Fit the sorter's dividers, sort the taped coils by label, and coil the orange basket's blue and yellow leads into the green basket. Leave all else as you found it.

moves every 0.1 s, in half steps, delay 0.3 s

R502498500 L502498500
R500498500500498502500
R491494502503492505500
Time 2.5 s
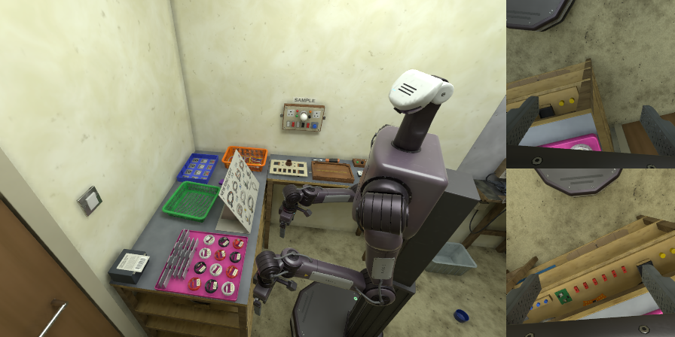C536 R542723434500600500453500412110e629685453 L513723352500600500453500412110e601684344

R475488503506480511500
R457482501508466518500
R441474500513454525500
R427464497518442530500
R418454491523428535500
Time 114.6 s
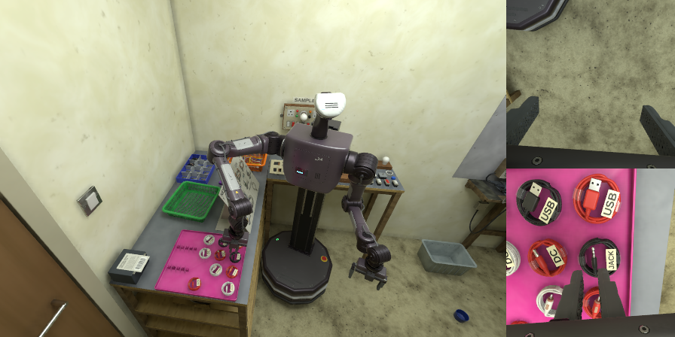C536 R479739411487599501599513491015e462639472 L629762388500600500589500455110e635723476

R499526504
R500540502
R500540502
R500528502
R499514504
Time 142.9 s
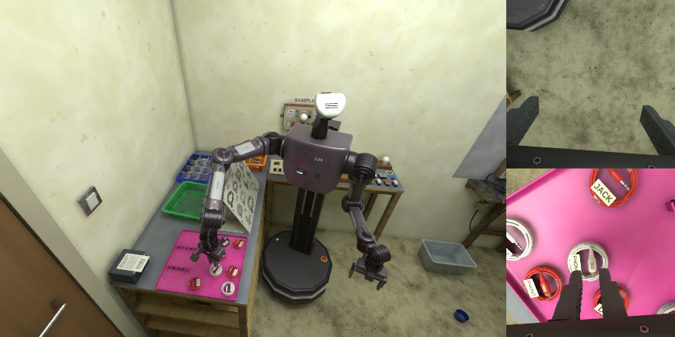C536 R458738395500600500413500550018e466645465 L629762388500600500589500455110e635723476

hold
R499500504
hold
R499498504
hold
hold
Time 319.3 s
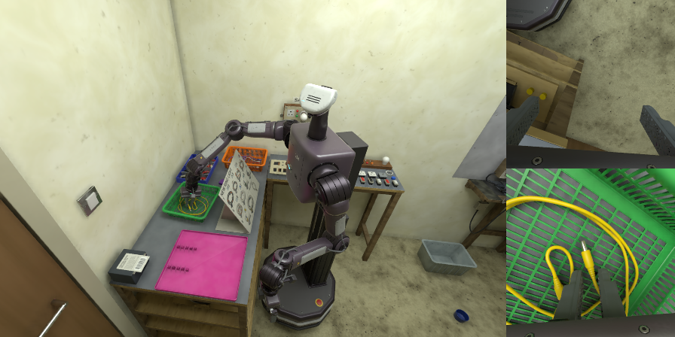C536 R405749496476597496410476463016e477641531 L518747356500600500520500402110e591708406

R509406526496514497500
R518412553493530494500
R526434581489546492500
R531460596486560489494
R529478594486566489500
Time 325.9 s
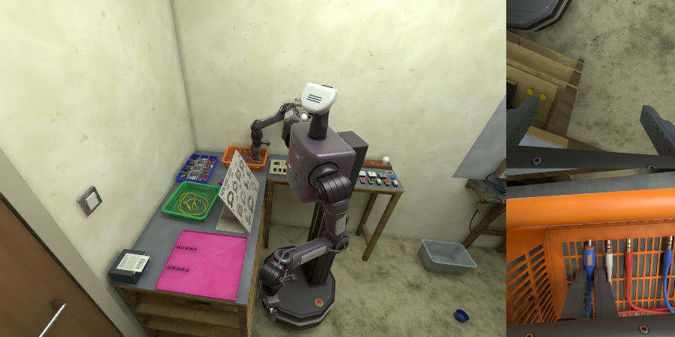C536 R507753624500600500487500401007e557639589 L518747357500600500520500402110e590708406

R502470498505500503500
R503454496507502506500
R503440496511502508500
R502426498514500509500
R502418500517498508500e561490484
R496406499521496508500
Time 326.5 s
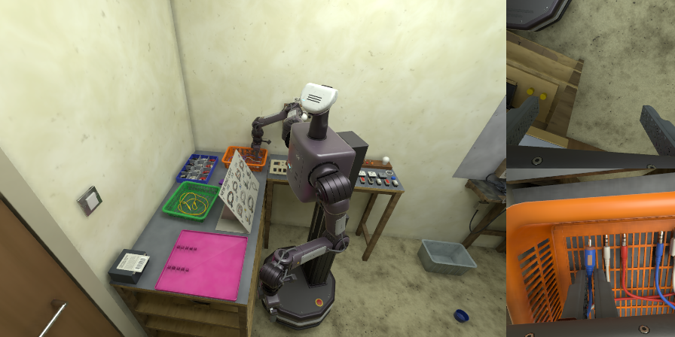C536 R507743623496600506486505401007e567637588 L518747357500600500520500402110e590708406

R486396497525494509500
R472390496528492512500
R458386495532490515500e529490488
R449386498531488517500e520494490
R443388500528486520500e513498495
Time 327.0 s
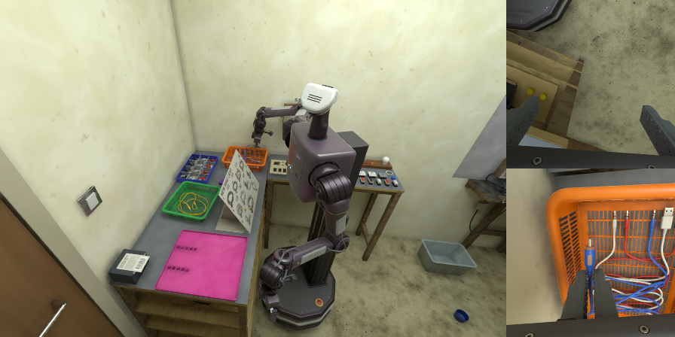C536 R503716623486595527489526404007e582632583 L518747357500600500520500402110e590708405

R436390501524488523500e507500495
R436390501521490527500e505504497
R433390498516488530500e502510500
R432390492513488533500e502512502
R431390488511486537500e502516500
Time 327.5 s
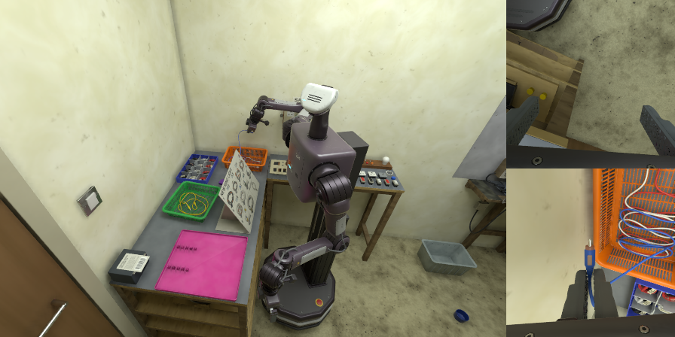C536 R487685624464580547492548413007e585632581 L518747357500600500520500402110e590707405

R432392482507484536500e493522503
R434392472504484538500
R436394462504482540500
R439394450502480541500
R440394443500480541500
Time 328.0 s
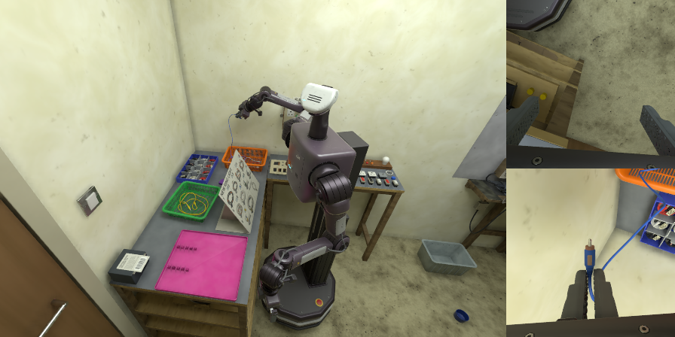C536 R467655620434559547486552416007e584636582 L518747357500600500520500402110e590708405

R442398437500478539500e478524508
R442404433499478535500e469518512
R446408427500478531500e458512514
R449412422501478525500
R452414416500478520500
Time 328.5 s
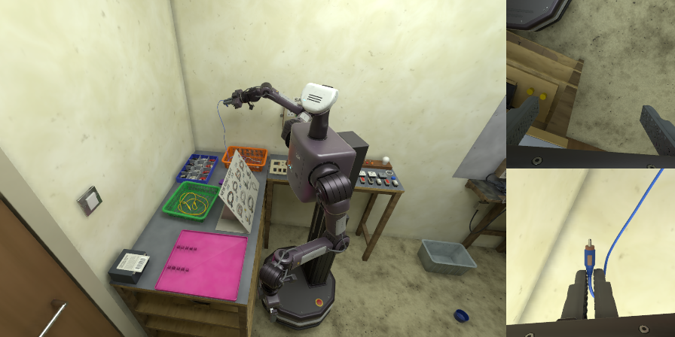C536 R450627604410529531485547413007e578642584 L518747357500600500520500402110e590708405

R453418413500478518500
R458422407501476515500
R463424404502476511500
R465426403505476507500
R465428401505474505500
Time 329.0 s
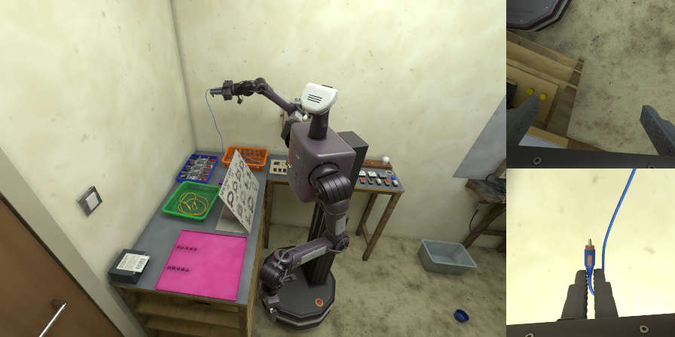C536 R435604581401511510496545411007e563639589 L518747357500600500520500402110e590708405

R472428398505474503500
R480428398508474502500
R487428397510474502500
R491430394511474504500
R496430393511476504500
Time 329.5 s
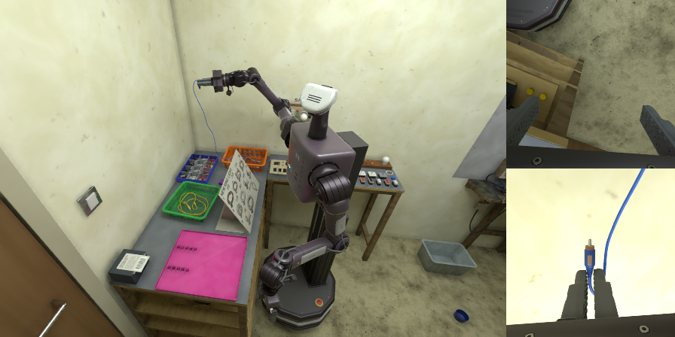C536 R426584554401507486516550415007e539632589 L518747357500600500520500402110e590708406

R500430394513478505500e416454460
R500432392513478505500e427448456
R498434391513480505500
R490440392515484505500
R481444394515488507500
